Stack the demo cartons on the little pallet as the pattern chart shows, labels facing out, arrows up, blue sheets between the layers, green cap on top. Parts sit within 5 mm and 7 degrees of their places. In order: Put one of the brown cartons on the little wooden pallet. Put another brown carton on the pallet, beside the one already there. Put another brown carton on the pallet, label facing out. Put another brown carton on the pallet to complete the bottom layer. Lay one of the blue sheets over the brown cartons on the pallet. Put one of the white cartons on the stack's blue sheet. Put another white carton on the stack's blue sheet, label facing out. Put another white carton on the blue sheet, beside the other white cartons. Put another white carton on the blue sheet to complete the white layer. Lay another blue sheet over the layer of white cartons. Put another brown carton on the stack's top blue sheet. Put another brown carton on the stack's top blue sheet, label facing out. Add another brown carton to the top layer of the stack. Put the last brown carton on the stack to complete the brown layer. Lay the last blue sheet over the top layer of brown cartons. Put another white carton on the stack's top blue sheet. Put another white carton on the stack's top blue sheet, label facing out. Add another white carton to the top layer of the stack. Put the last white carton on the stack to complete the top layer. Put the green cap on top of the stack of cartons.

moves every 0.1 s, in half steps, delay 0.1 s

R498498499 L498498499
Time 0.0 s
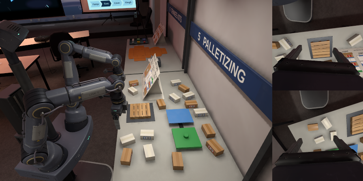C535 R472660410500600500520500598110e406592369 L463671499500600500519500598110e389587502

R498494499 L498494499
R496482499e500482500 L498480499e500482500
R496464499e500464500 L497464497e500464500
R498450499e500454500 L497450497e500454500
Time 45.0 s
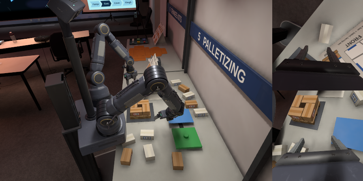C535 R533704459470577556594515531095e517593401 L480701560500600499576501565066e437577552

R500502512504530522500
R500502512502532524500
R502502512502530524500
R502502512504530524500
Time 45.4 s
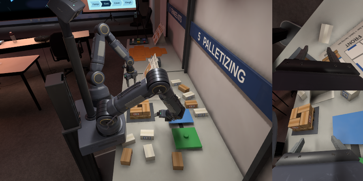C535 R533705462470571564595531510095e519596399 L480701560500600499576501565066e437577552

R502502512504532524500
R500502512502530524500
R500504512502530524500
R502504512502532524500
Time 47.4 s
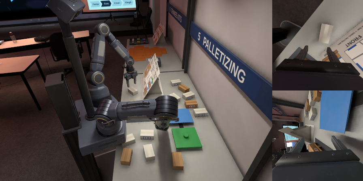C535 R539709475519540590510590458095e526619382 L480701560500600499576501565066e437577552

R506502510522530516500
R506502510522528514500
R506500510524526514500
R504500510526526512500
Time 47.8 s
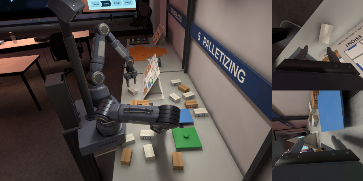C535 R541710477534530589492595471095e529630379 L480701560500600499576501565066e437577552

R504498508528524512500
R504500508526520510500
R504500506520514508500
R502498504514510504500
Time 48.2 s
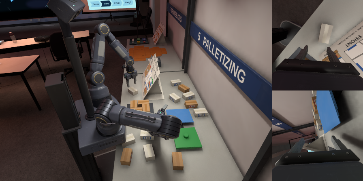C535 R542710479547517586480598492095e530644377 L480701560500600499576501565066e437577552

R498498502508506502500
hold
R498498500
hold
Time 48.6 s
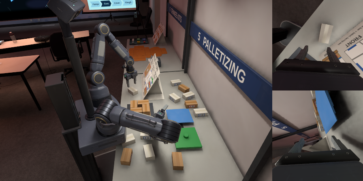C535 R542710480551512585477597500095e530649377 L480701560500600499576501565066e437577552

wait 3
R496500502
hold
R498498500
hold
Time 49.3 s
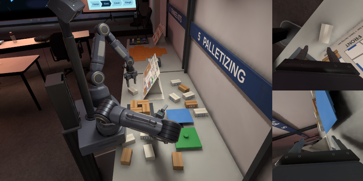C535 R542710480551512585477597500095e530649377 L480701560500600499576501565066e437577552

hold
R508500500
R518502498
R526504498
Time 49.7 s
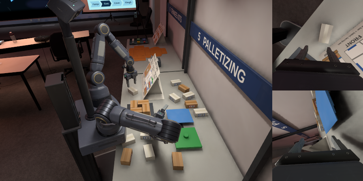C535 R543710480551512585477597500095e530649377 L480701560500600499576501565066e437577552

R528504498
R524504498
R514502498
R504500500
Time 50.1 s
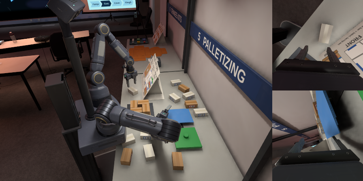C535 R549711480551512585477597500095e530648377 L480701560500600499576501565066e437577552

hold
hold
R500498498500498500460
R500498498500498500460
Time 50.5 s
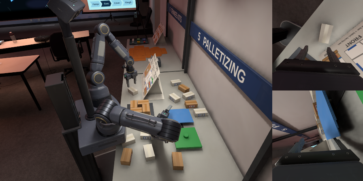C535 R549711480551512585477597500095e530648377 L480701560500600499576501565066e437577552

R500500498500500500460
R498500500500500500460
R498498500500500498460
R498498500500500498460
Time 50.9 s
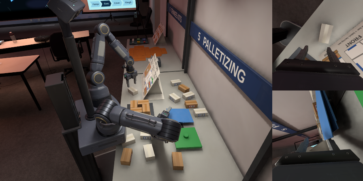C535 R550712480550512586477597500057e530647377 L480701560500600499576501565066e437577552

R498498500500500500460
R498498500500500500460
hold
hold
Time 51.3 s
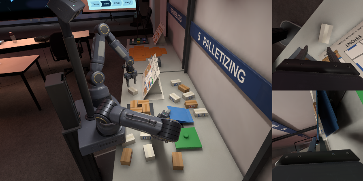C535 R550711480551512585478597500004e530647377 L480701560500600499576501565066e437577552

hold
hold
R494484500500498500500
R490472500500494500500
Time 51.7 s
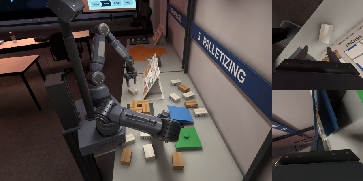C535 R549711480550512586478597500001e530648377 L480701560500600499576501565066e437577552

R478468502500484500500
R464474506502472498500
R454480506502466498500
R452486506502464498500
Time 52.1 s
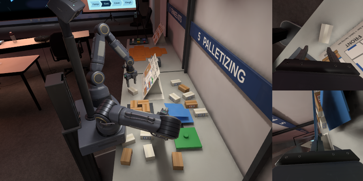C535 R544705481538511592478598497001e529641376 L480701560500600499576501565066e437577552

R450488506502462498500
R450492506502460498500
R450494504502460498500
R450494504502462498500
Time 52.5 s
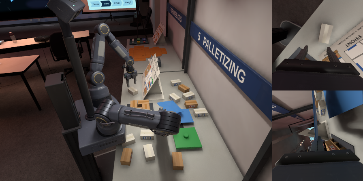C535 R534704482511510599481598493001e529635377 L480701560500600500576501565066e437577552

R450496502502462498500
R448496502502462498500
R450496502502462498500
R450496502502462498500
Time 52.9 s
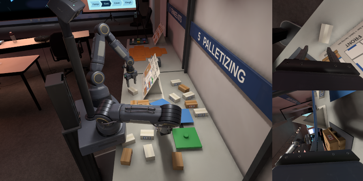C535 R523703483484508598484598489001e531631384 L480701560500600500576501565066e437577552

R450496502502462498500
R450496500502462498500
R450496498502462498500
R450496498502462498500
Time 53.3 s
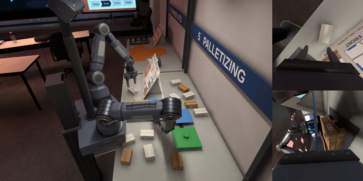C535 R513702483457508590489598487001e533629392 L480701560500600500576501565066e437577552

R452498498502462498500
R452496498502460498500
R452496496502462498500
R452496496502464498500
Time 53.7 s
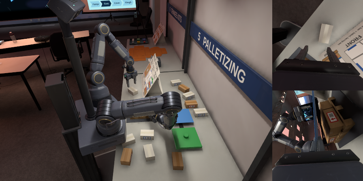C535 R503702482434507575494599485001e535628402 L480701560500600500576501565066e437577552

R456498496502464498500
R460496496502466498500
R470498496500476498500
R478498496500484498500
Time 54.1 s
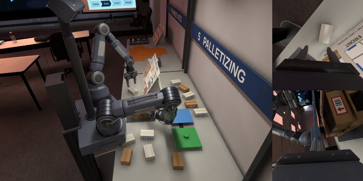C535 R495701482418507556499599486001e536628412 L480701560500600499576501565066e437577552

R490498498
hold
hold
R498512500502498500500
